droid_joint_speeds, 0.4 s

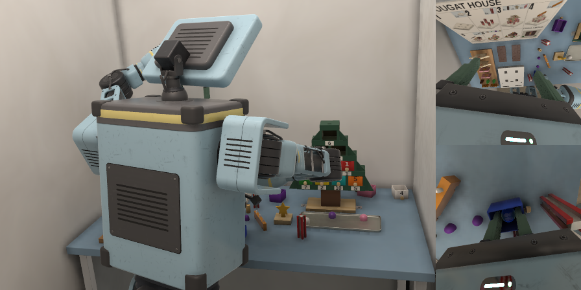R joints 77 12 -103 111 -115 82 -1, 270 7 22, 0 0 -100, -97 -24 0, 28. L joints 120 44 -88 82 -76 110 -139, 480 296 415, 0 0 -100, 0 -100 0, 110. Torso joints 517. Base. Camera -937 -794 765, 78 55 -28, 55 -83 -8

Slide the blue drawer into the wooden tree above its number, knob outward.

[0.03, 0.00, 0.03, 0.03, 0.04, 0.03, 0.01, 0.63, 0.00, 0.00, 0.00, 0.00, 0.00, 0.00, 0.00, 0.00, 0.000, 0.000, 0.000, 0.000]
